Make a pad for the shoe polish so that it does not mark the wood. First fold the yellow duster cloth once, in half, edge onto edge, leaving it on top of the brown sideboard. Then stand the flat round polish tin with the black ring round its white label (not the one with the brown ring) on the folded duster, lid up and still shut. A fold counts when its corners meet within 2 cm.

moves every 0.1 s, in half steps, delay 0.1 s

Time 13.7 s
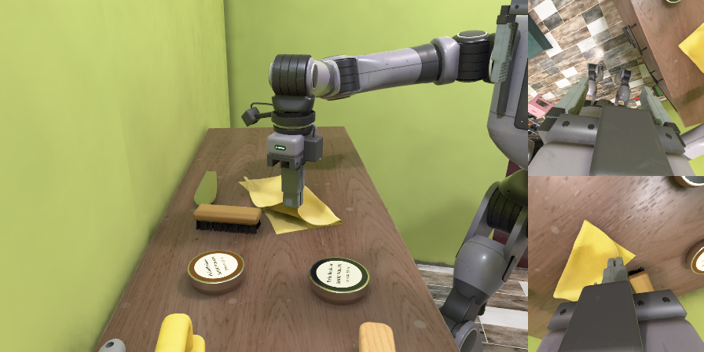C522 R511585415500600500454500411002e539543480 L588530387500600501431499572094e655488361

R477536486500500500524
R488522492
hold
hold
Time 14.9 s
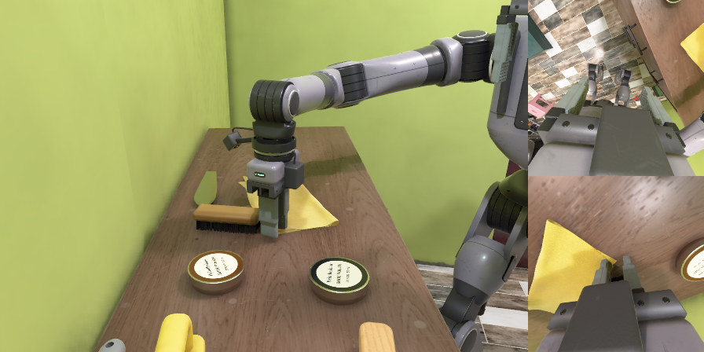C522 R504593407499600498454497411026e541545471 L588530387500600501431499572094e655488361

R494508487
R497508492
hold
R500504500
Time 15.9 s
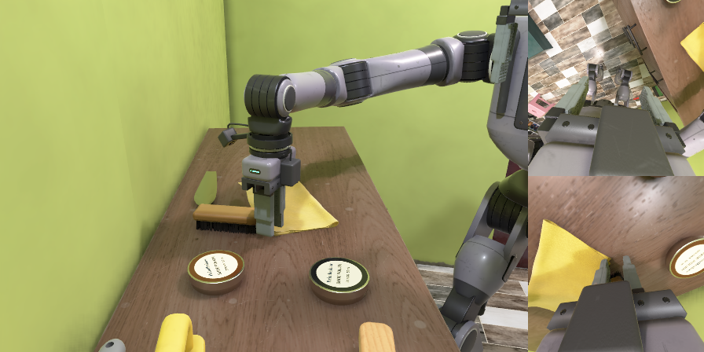C522 R502588405499600498453498412026e542542467 L588530387500600501431500572094e655488361

R493474595502536498500e478496591
R492492609502542498500
R493500615502544498500
R495502615500544500500
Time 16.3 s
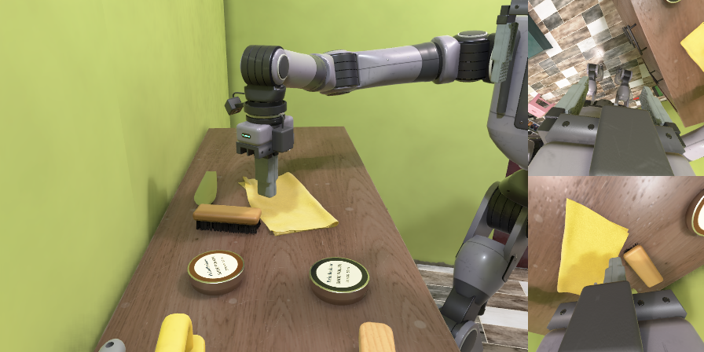C522 R501581422500600499434499425000e538541483 L588530387500600501431499572094e655488361

R493500615500544500500
R493500615500544498500
R492502613502544498500
R492508603502542498500
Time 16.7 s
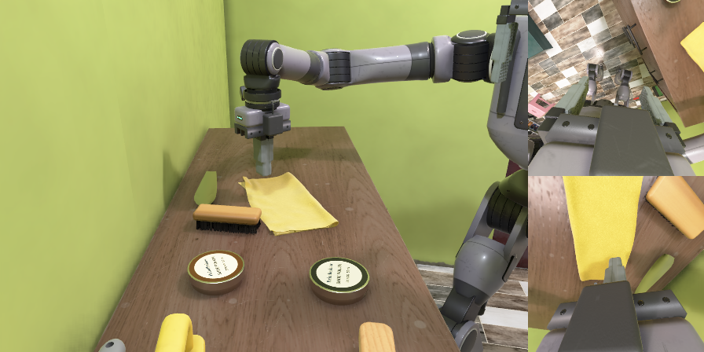C522 R499581447500600499413499450000e540542506 L588530387500600501431499572094e655488361

R492526577502528500500
R492546544500514500500
R485552519
R474544505
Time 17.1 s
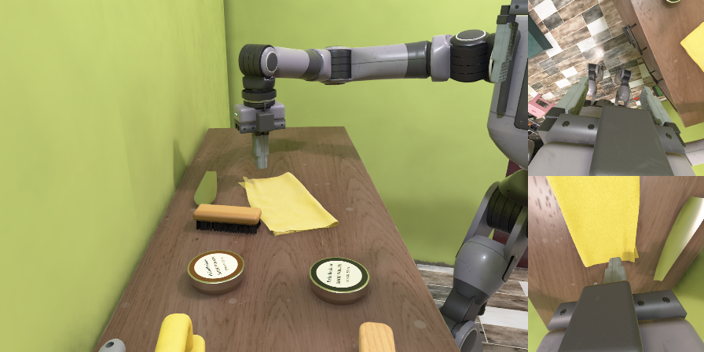C522 R498587463500600500405500470000e544542518 L588530387500600501431499572094e655488361

R464524494
R459510487
R468508490
R480514493
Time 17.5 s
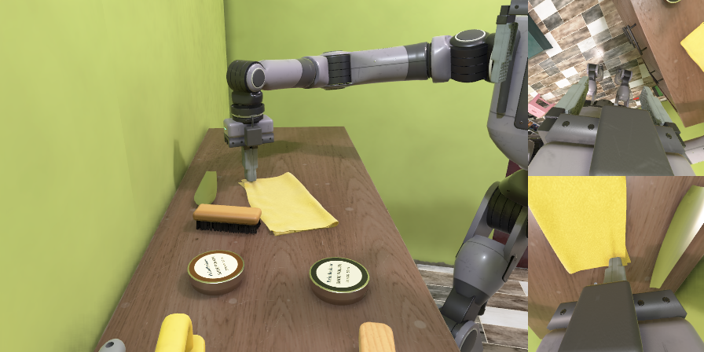C522 R491593463500600500405500470000e542545514 L588530387500600501431499572094e655488361

R492512499
hold
hold
R502480500e498486502
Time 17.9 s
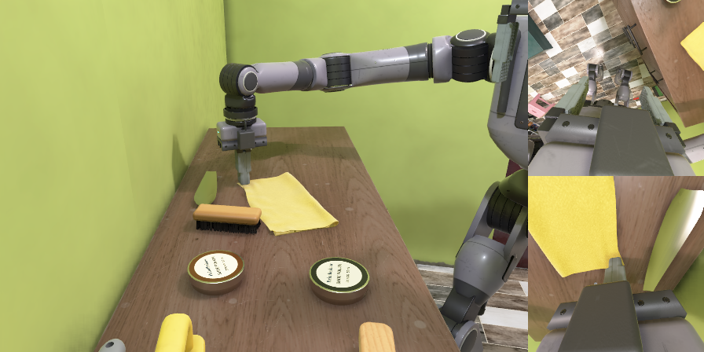C522 R488594462500600499405500470000e541545511 L588530387500600501431499572094e655488361

R507454495500504500500
R514442475500522500500
R520448454500542500500
R523458435500556500500
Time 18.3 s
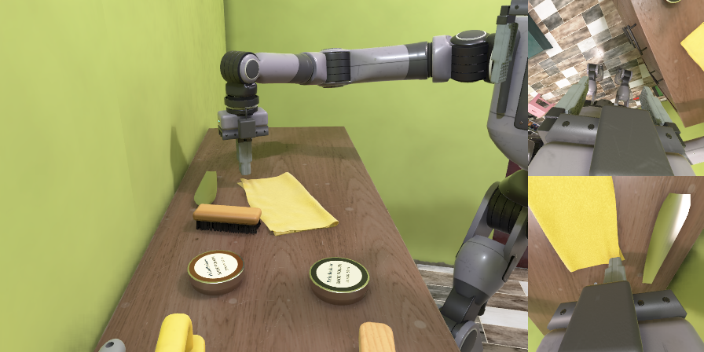C522 R490586460500600499403500476000e541542510 L588530387500600501431500572094e655488361

R524464429500562500500
R523468427500564500500
R522470429500564500500
R518476442500552500500
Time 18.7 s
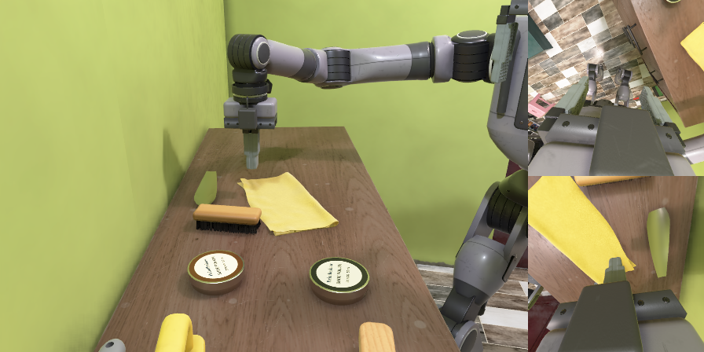C522 R495578446500600500402500519000e539541501 L588530387500600501431500572094e655488361

R512484457500538500500
R508490476500520500500
hold
hold
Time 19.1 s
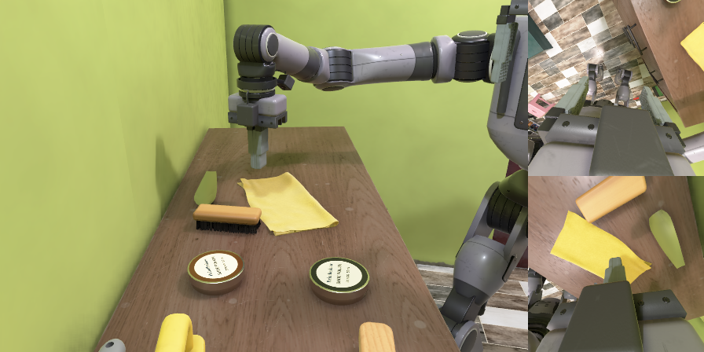C522 R498574436499600500411500546000e538540493 L588530387500600501431500572094e655488361

hold
hold
R509502474500500500540
R521504445498500500540e500498467
R530504419498500500540e500494447
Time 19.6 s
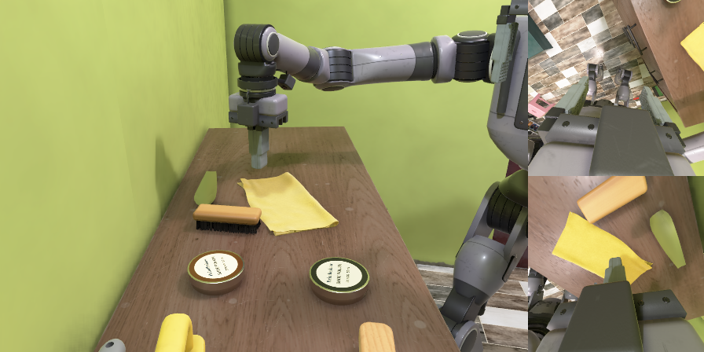C522 R498575435500600500411500546000e538540492 L588530387500600501431500572094e655488361

R536504408496500501540
R539504399496500503540
R539504399496500503540
R539504399496500503540
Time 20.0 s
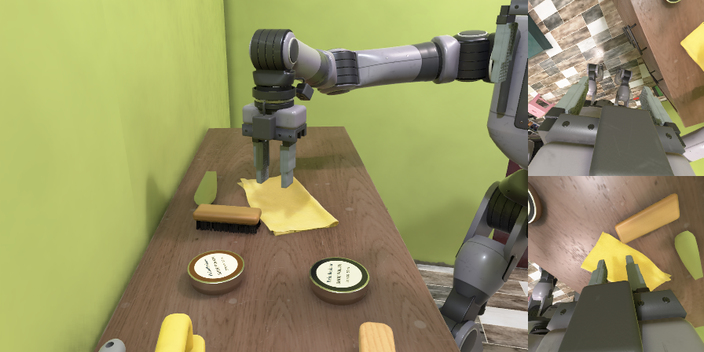C522 R506575416499600498411500546040e539540479 L588530387500600501431500572094e655488361

R539504399496500503533
R540504399
R539502399496500503500
R539504399
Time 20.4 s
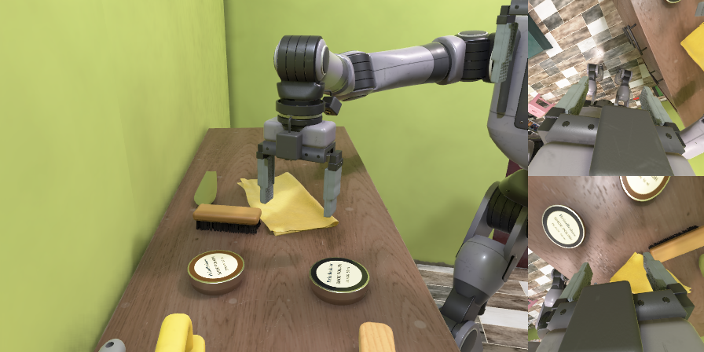C522 R514576395498600496411500546094e543539461 L588530387500600501431500572094e655488361

R535504404496500503500
R528502422496500503500
R522500441
R511500470496500501500
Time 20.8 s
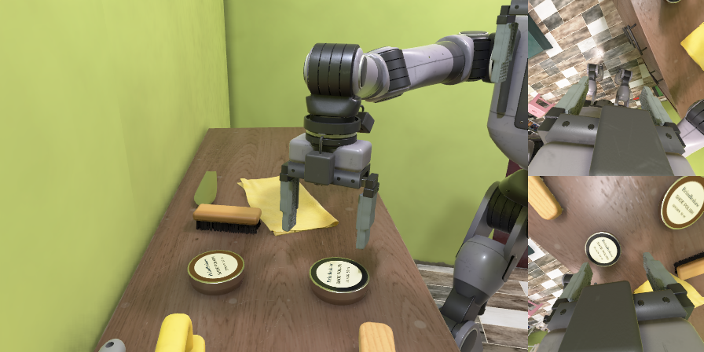C522 R522577375497600494411500546094e554535443 L588530387500600501431500572094e655488361

R502500489498500500500
hold
hold
R506524499
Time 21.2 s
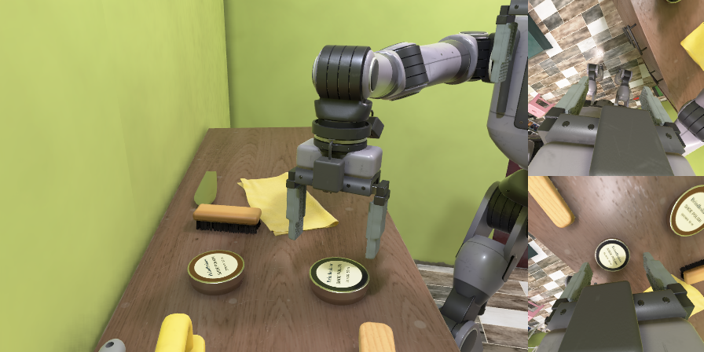C522 R523577371496600493411500546094e558533438 L588530387500600501431500572094e655488361

R510550498
R510560498
R508552499
R504546499
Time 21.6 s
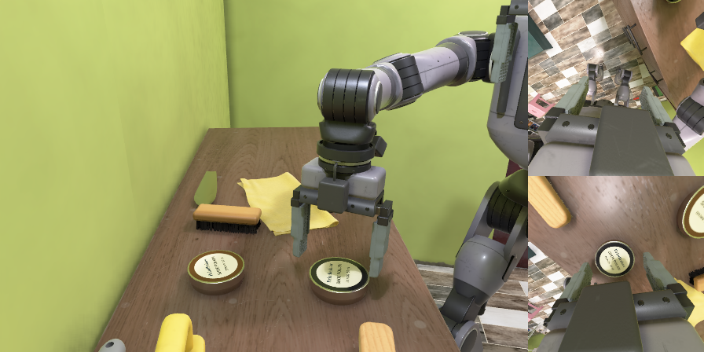C522 R525585371496600493411500546094e557539440 L588530387500600501431499572094e655488361

R500542500
R500526500
hold
hold
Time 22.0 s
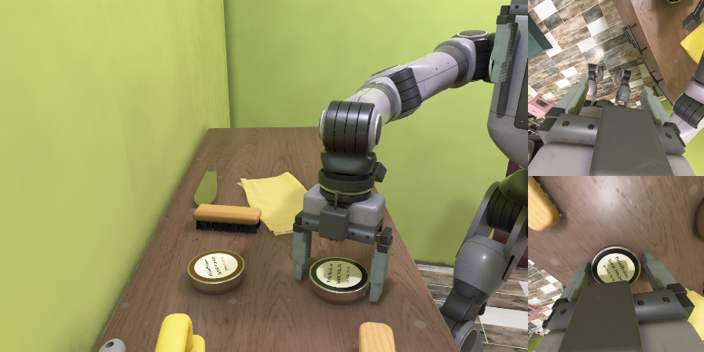C522 R525593371496600493411500546094e557543440 L588530387500600501431499572094e655488361

R500500500500500500460
R500500500500500500460
R500500500500500500460
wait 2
R500500500500500500490
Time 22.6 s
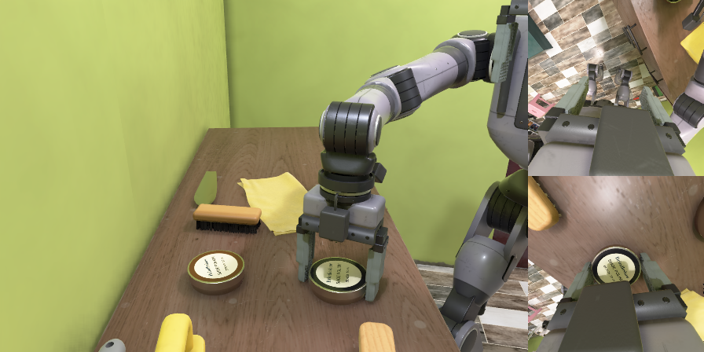C522 R525593371496600493411500546081e557543440 L588530387500600501431499572094e655488361

R500500500500500500490
R500500500500500500490
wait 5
R499474504e491484508
R497448515e479476520
R491434540e460482546
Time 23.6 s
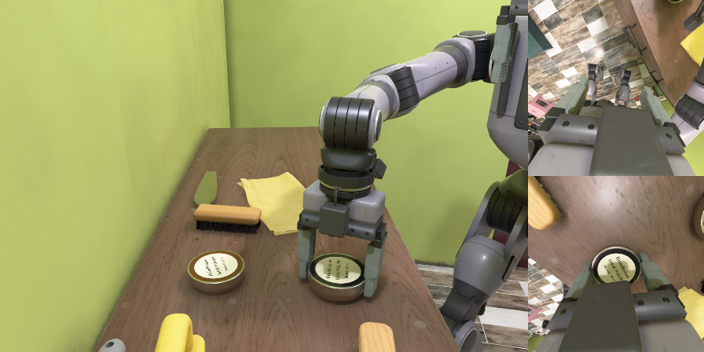C522 R525590371496600493411500546080e557542441 L588530387500600501431499572094e655488361

R486444566e448496573
R477466588e443506590
R477488598e449514599
R476500602
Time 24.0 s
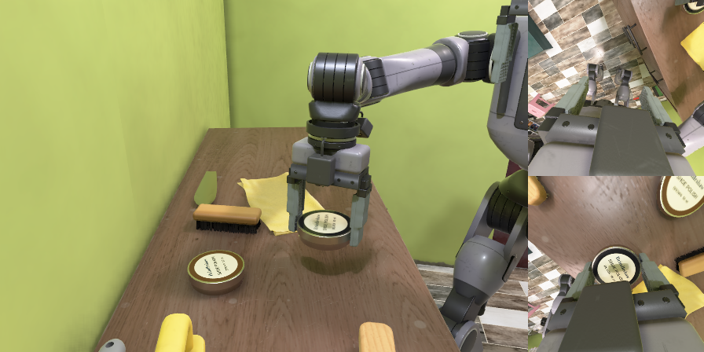C522 R521580386495600493411499546080e547541455 L588530387500600501431499572094e655488361

R476502604
R474502604
R474502604502500498500
R474502604
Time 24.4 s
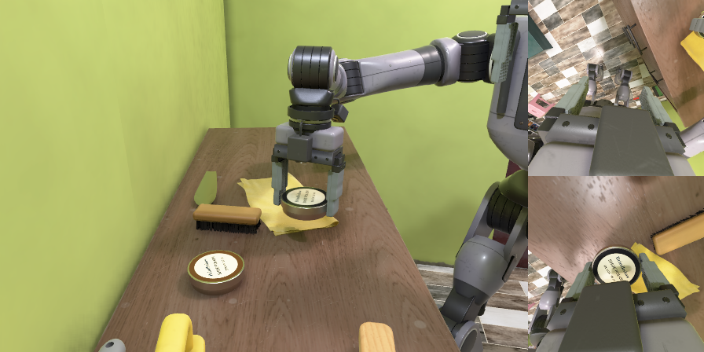C522 R516581408495600493411499546080e539544476 L588530387500600501431499572094e655488361

R474502602
R476510600
R477516596
R481518577
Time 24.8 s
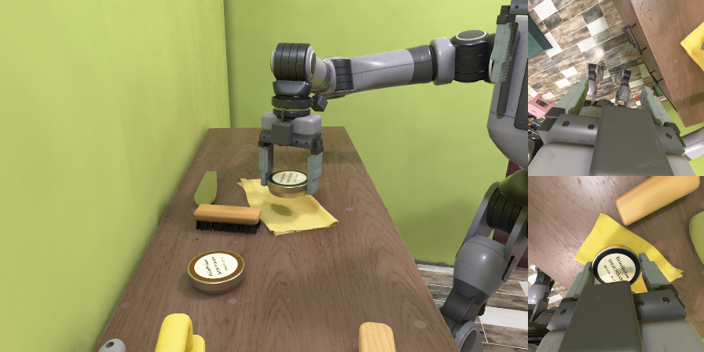C522 R510582429496600493411500546080e539546496 L588530387500600501431499572094e655488361

R486516555
R493510530
hold
hold
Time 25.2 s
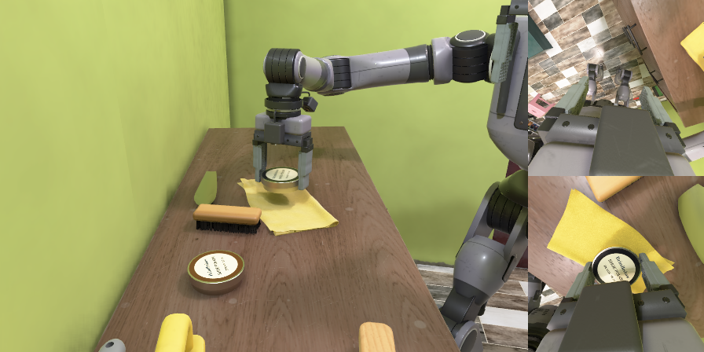C522 R508585439496600493411500546080e540546507 L588530387500600501431499572094e655488361

hold
R500516500
R500532500
R500536500e503506508
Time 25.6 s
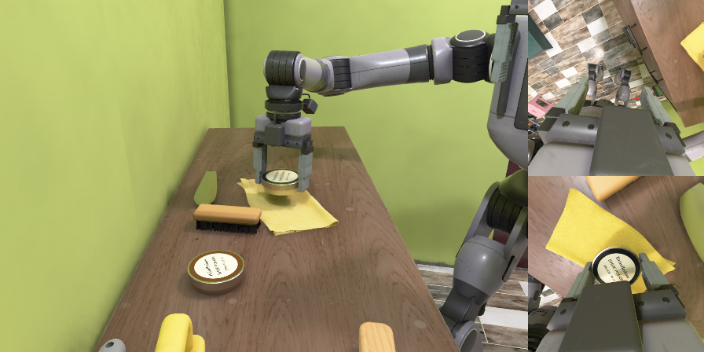C522 R508587439496600493411500546080e540547507 L588530387500600501431499572094e655488361

R498530500500500500514e501500504
R500516500e500500502
R500506500
hold
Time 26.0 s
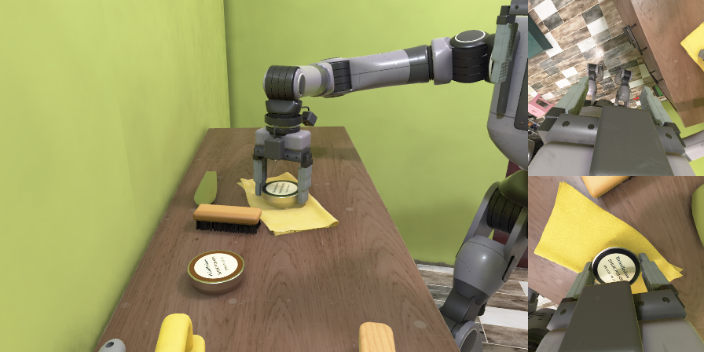C522 R508592439497600493411500546093e541547507 L588530387500600501431500572094e655488361

hold
hold
R500472500
R502442502
R515418505
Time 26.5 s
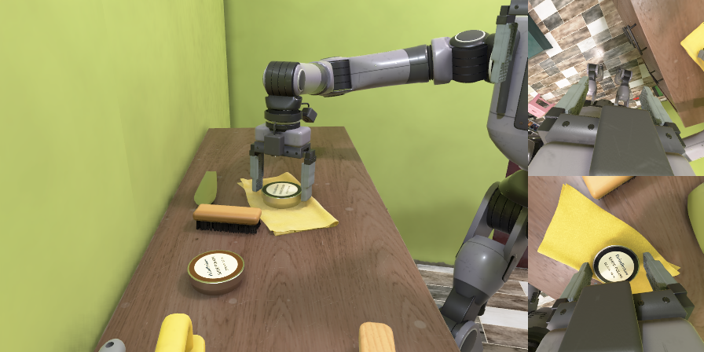C522 R508588439496600493411500546094e541547507 L588530387500600501431500572094e655488361

R529408513
R544408520
R554418527
R549436524e504470524
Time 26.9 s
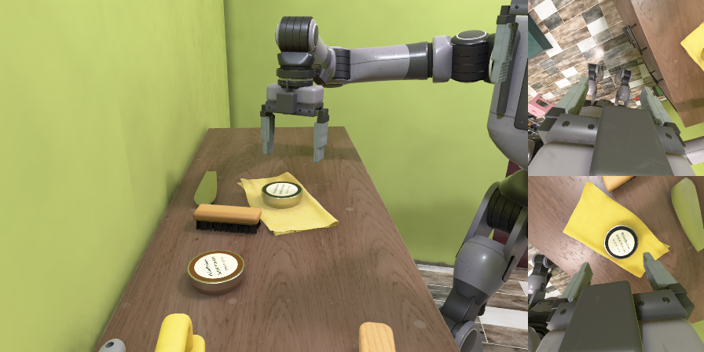C522 R515570442496600493411500546094e540542509 L588530387500600501431499572094e655488361

R536454518500500498500e504468520
R520476511
hold
R502500500
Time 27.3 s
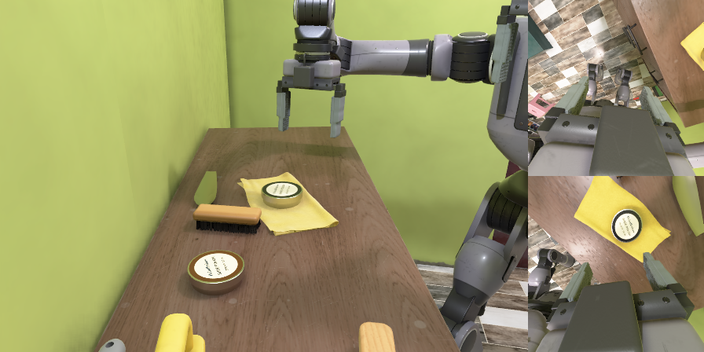C522 R521562446496600493411500546094e541536513 L588530387500600501431500572094e655488361

hold
hold
hold
hold
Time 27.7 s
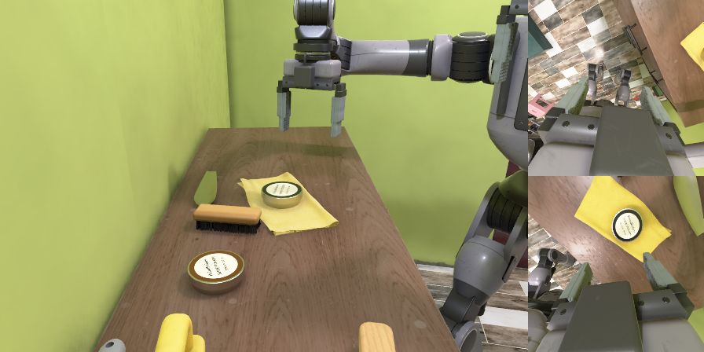C522 R522562446496600493411500546094e541536513 L588530387500600501431499572094e655488361

hold
hold
hold
hold
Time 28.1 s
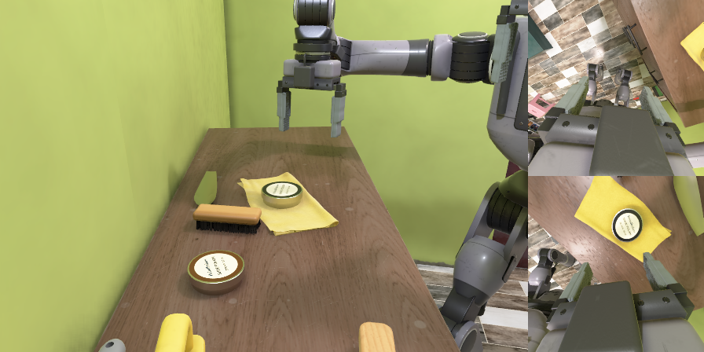C522 R522562446496600493411500546094e541536513 L588530387500600501431499572094e655488361

done
